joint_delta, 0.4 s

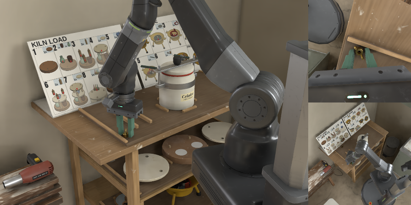R joints -46 48 101 0 31 90, 403 266 847, 0 0 -100, 69 73 0, 27. Torso joints 499. Base. Camera -675 499 1473, 86 -27 -43, -30 -95 -1

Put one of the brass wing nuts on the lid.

R500500499500502500473 B500500500
